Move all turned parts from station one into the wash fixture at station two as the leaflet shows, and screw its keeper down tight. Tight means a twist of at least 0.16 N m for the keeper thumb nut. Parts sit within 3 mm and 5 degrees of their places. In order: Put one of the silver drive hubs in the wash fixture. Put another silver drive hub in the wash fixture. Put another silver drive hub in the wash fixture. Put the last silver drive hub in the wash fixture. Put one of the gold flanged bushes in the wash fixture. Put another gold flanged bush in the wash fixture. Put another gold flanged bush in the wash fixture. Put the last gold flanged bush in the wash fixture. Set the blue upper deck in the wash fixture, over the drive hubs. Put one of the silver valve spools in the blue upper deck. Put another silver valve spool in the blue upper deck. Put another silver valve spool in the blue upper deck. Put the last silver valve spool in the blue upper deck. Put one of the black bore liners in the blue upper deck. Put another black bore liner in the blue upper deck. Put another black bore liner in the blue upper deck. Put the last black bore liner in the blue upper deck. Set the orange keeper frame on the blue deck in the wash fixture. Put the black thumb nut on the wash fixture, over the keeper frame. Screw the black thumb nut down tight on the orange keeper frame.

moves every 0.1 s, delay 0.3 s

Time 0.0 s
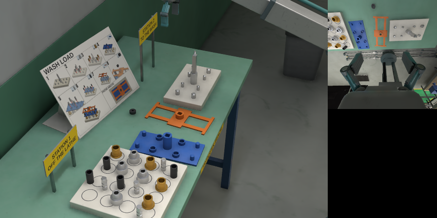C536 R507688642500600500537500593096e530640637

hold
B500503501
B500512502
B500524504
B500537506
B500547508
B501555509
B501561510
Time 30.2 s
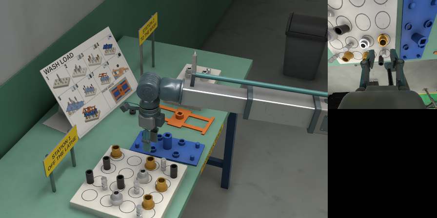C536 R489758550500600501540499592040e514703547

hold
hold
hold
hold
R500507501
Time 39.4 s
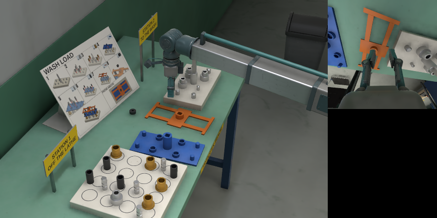C536 R508765640500600501510499600035e529710627

R475498430500504500500
R475498430500504500500
R474498430499504500500
R474498429499504500500
R475498429499504500500
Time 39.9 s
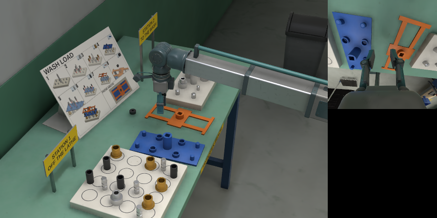C536 R498765612500600501516499599040e521709602

R475498429500504500500
R475498429500505501500
R475498429500505501500
R475498429500505500500
R475498430499504500500
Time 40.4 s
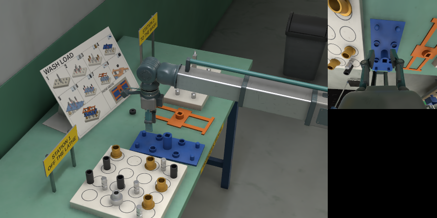C536 R489764584501600500522500598040e512708577

R474498430499504500500
R474498430499504500500
R475498429500504500500
R475498429500504500500
R475498429500504500500
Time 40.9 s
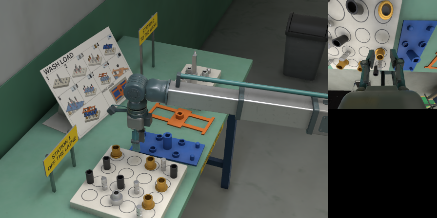C536 R479763556500600500528500596040e503708553

R475499430499504501500
R477501436499504501500
R480504444
R486508460500502500500
R491511474
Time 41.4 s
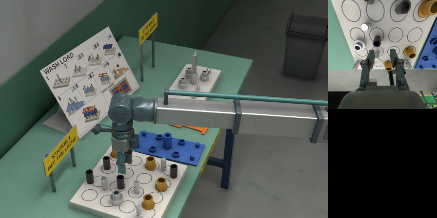C536 R469762529500600500533499594040e494707528

R496509488
hold
hold
hold
hold
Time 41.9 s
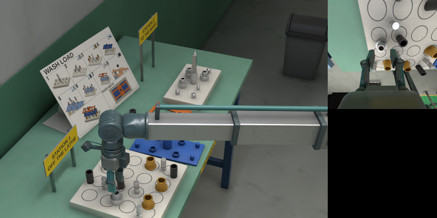C536 R464765513500600500536500593040e489709514

R499507499
R499513499
R499520499
R500523500
R500521500
R500517500
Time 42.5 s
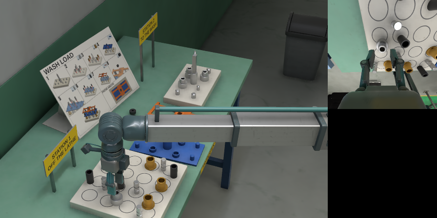C536 R464767512500600500536500593040e488711514

R500510500
R500505500
hold
R500501500500500500460
hold
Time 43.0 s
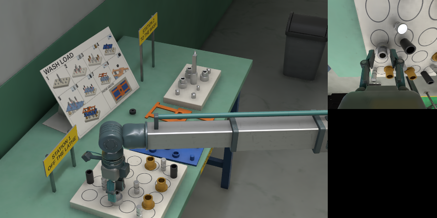C536 R463774512500600500536500593040e488718514

hold
hold
hold
hold
R500499500
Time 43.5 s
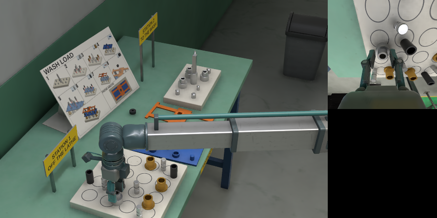C536 R463775512500600500536500593033e488718514

R500491500
R500481500
R500467500
R501458500
R501460500
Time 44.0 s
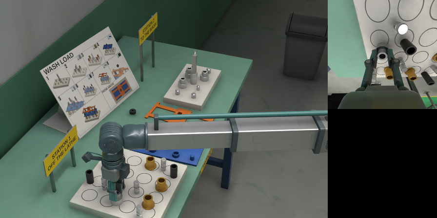C536 R463775512500600500536500593025e488718514

R500468500
R500480500
hold
hold
hold
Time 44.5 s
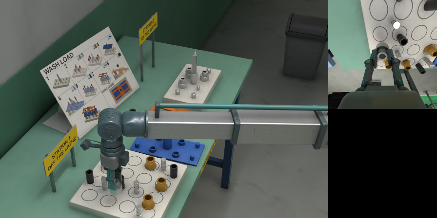C536 R464761512500600500536500593025e489706514

hold
hold
R502493505
R506488511
R513487526500498500500
R520491540500496500500
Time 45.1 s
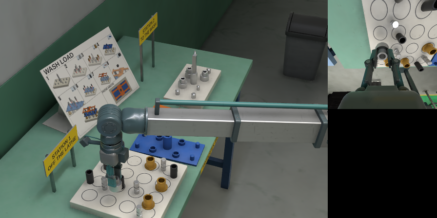C536 R463759512500600500536500593025e488704514

R526496554500495500500
R530499562500494500500
R532500566500493500500
R533501568500492500500
R533502569500492500500
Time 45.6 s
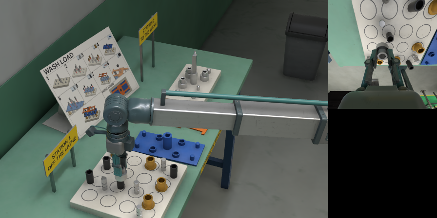C536 R468756523500600500533500594025e493701523

R533502569500492500500
R533502568500492500500
R533501568501492500500
R533501568501492500500
R533501569501493500500
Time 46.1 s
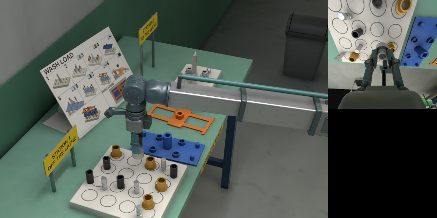C536 R481756550500600500523500597025e506702547

R534501569500493500500
R534501569500493499500
R534502568500492499500
R533502568501492500500
R533502568501492500500
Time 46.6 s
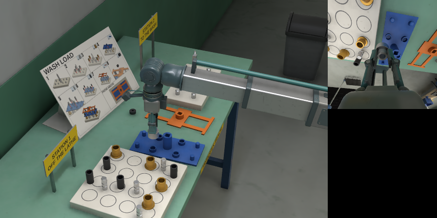C536 R493757577499600500513500599025e518703571

R533501569501492500500
R533501569500492500500
R533501569500492500500
R533501568500493500500
R534501568500493500500
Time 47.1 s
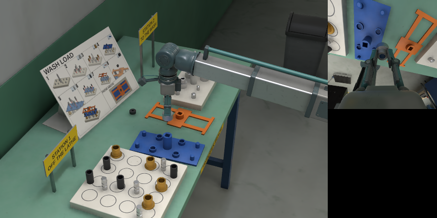C536 R506758604500600500502500600025e529704594

R534501568501493500500
R533501568501492500500
R533501568501492500500
R533502568500492499500
R533502569500492499500
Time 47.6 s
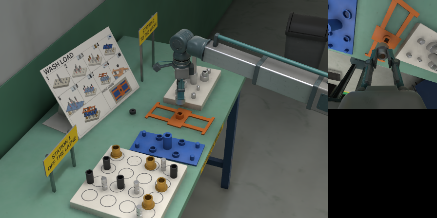C536 R519759631500600500492500600025e540704618

R533503568500493500500
R530507562500494500500
R526513553501495500500
R518520537
R511525523501498500500
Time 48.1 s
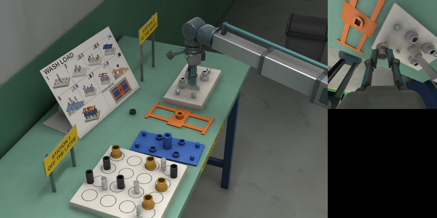C536 R530760656500600500482500598025e550705643

R505524510
R503520504
R501516501
R501514500
R500513500
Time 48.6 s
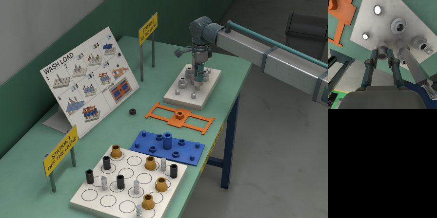C536 R538768673500600500476500597025e556712656

R500511500
R500508500
hold
hold
hold
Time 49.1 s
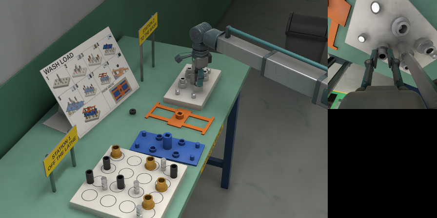C536 R538774673500600500476500597025e557717656

R500501500500500500510
hold
hold
R500500500
R500495500
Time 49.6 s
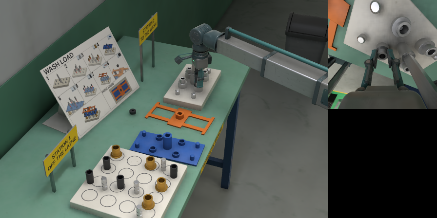C536 R538775673500600500476500597028e556718656

R500487500
R498479497
R494475491
R485478480500502500500
R474485467500505500500
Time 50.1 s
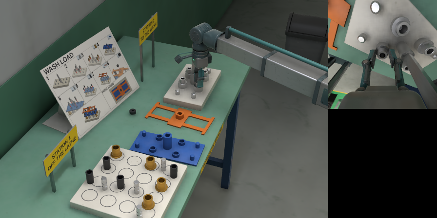C536 R538773673500600500476500597035e556717656

R464491455500507500500
R458495447500509500500
R455497443499510500509
R454498441499510500500
R454498441499510500500
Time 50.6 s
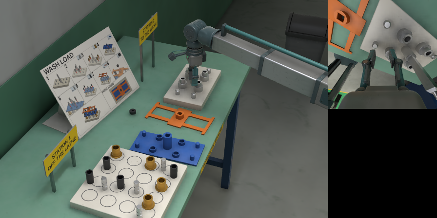C536 R530766663500600501481499598035e551711648

R454497440500510500500
R454497440500511500500
R454498440500511500500
R453498441500511500500
R453498441500510500500
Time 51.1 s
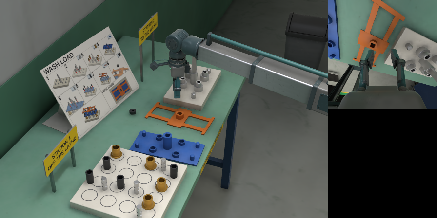C536 R514765642500600500494500600044e535710628

R453498440499510500500
R454498440499510501500
R454498440499511501500
R454498441500511501500
R453498440500511500500
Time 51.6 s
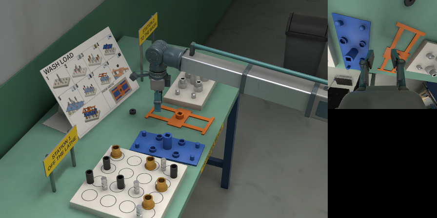C536 R494764616500600500510500600044e518709607

R453498440500510500500
R453497440500510500500
R454497440500510500500
R456499443500510500500
R460502448499509500500
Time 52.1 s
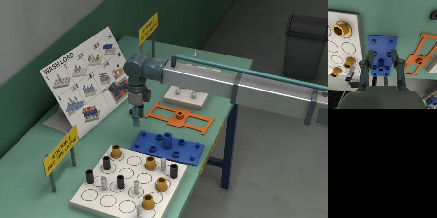C536 R476764592500600500524500597044e502708587

R468506459
R478510472
R488510485500502501500
R495507493
hold
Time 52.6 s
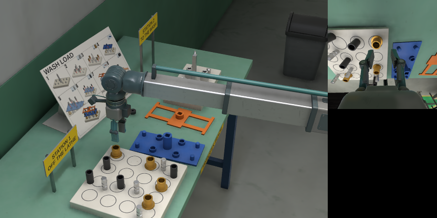C536 R461764572500600500535500594044e486708568

hold
hold
R499509500
R499517500
R499526500
R500530500
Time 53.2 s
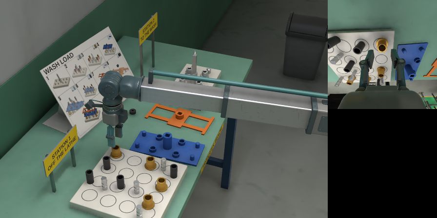C536 R459766569500600500537500593044e483710564

R500527500
R500520500
R500512500
hold
hold
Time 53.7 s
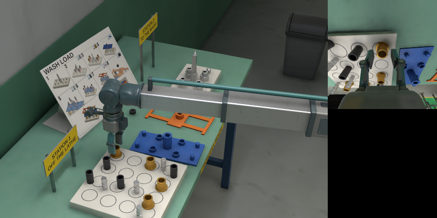C536 R458775569500600500536500593044e483718564

R500501500500500500460
R500500500500500500460
R500500500500500500460
R500500500500500500460
R500500500500500500469
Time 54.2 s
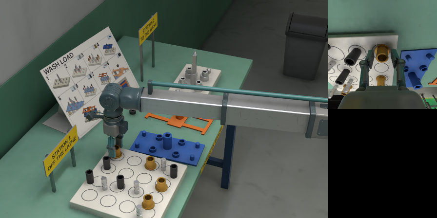C536 R458778569500600500536500593044e483721564

hold
R500499500
R500492500
R500482500
R500470500
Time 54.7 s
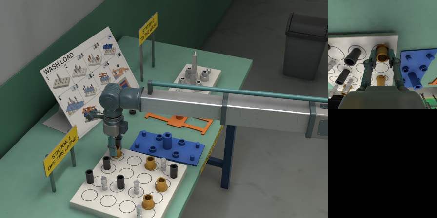C536 R458778569500600500536500593029e483721564

R500462500
R500463500
R500470500
R501482500
R500490500
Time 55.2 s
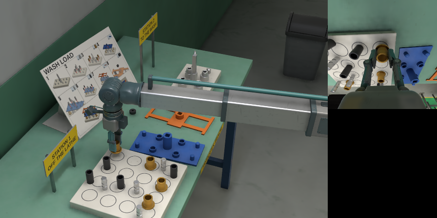C536 R458771569500600500536500593029e483715564

hold
hold
hold
hold
R502492503
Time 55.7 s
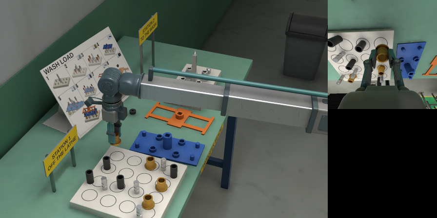C536 R458763569500600500536500593029e483708564

R504484507
R511479521
R519480535
R527487549
R532494559
R535499564
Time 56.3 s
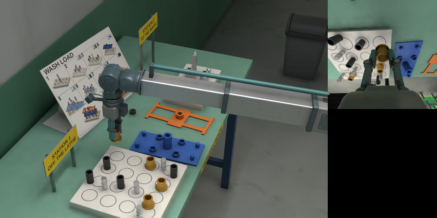C536 R460760571500600500536500593029e484704566

R536501567
R537502567
R537503567
R537503567
R537503568
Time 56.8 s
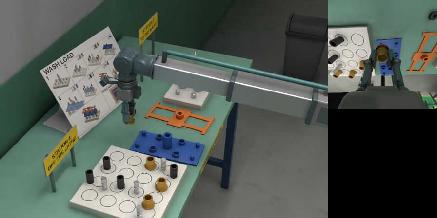C536 R471757593499600500536500593029e495702586

R537502568
R537502568
R537502567
R537503567
R537503567
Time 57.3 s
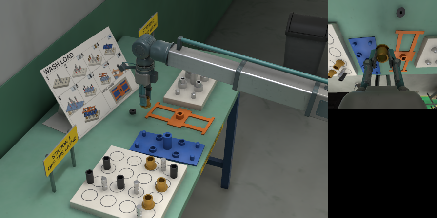C536 R485758620499600500536500593029e508703610

R536503567
R536503568
R536502568
R537502568
R537502567
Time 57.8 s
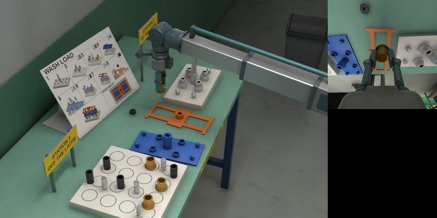C536 R499759647499600500536500593029e521704633

R537503567
R537503567
R537503567
R537503567
R537503567
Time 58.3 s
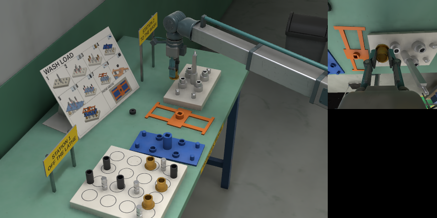C536 R513760673499600500536500593029e533705658

R536505566
R533511561
R529517554
R521524538
R513528523
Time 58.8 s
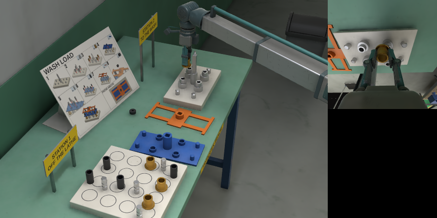C536 R527762700499600500536500593029e545706682

R506526511
R502522504
R501517501
R500514500
R500513500
